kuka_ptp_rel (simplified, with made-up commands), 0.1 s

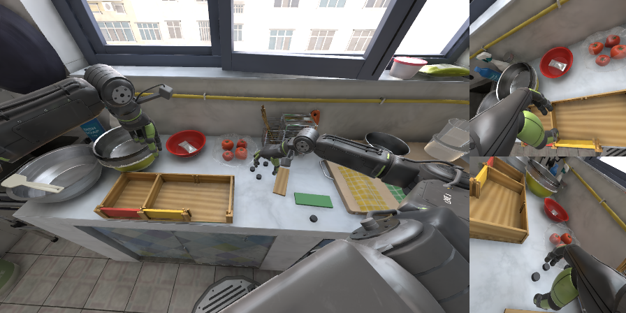R joints 17 76 -27 112 74 -49 -1, 438 -340 104, 1 1 -100, 88 48 1, 66, tips 15 7 125, 24 87 126, 6 87 125, -10 40 66, -21 39 60. L joints 100 19 -88 80 82 -86 58, 539 38 270, -31 1 -95, -95 5 31, 34, tips 15 -22 125, 24 -71 126, 6 -71 125, -10 -40 66, -21 -39 59. Torso joints 423. Base. Head -25 45. Camera 97 -36 614, 64 -30 -71, -42 -91 0

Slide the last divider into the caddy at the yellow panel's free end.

R: PTP_REL {A1 -1.73, A2 1.23, A3 0.66, A4 -3.97, A5 7.93, A6 0.83, A7 -11.12}
R: GRIP(66.0)
L: GRIP(34.5)
